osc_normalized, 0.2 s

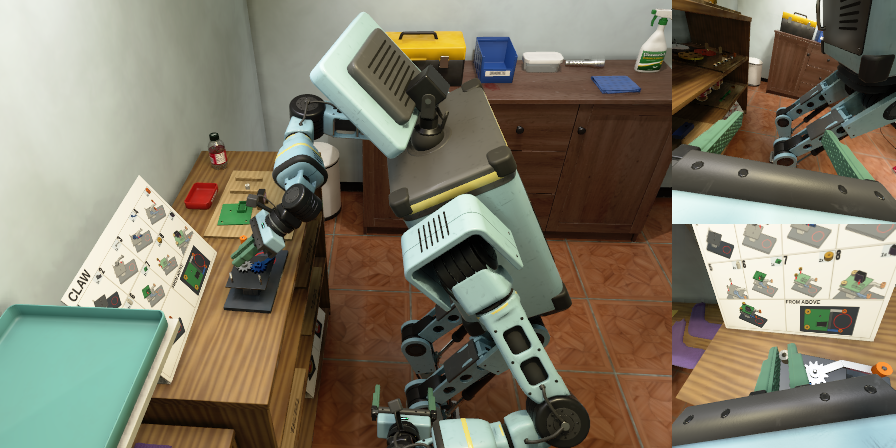R 552 77 988, 77 26 -59, 32 -95 0, 12. L 166 287 753, -8 -96 -27, -100 8 1, 110. Base. Camera 260 990 1839, 5 -77 -63, -100 -2 -4

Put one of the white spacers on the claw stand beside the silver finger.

[-0.003, 0.011, -0.054, -0.001, 0.001, 0.007, 1.00, 0.000, 0.000, 0.000, 0.000, 0.000, 0.000, -1.00, 0.000, 0.000, 0.000]
